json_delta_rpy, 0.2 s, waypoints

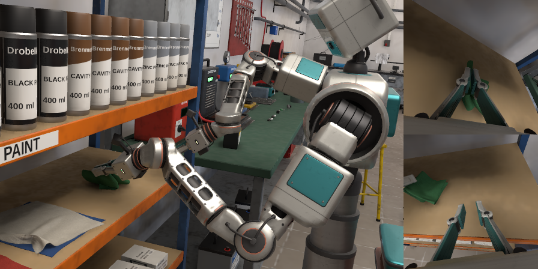R 619 84 983, 80 16 -58, 19 -98 0, 26. L 734 298 983, 87 -27 -42, -10 -92 39, 3. Camera 71 1442 1424, 28 -93 -23, -95 -31 9

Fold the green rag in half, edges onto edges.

{"right": {"position": {"x": -0.1, "y": 0.2, "z": -0.1}}, "left": {"position": {"x": 4.7, "y": 29.6, "z": -26.1}, "rotation": {"roll": -6.4, "pitch": 7.7, "yaw": -4.0}, "grip": 0.03}}
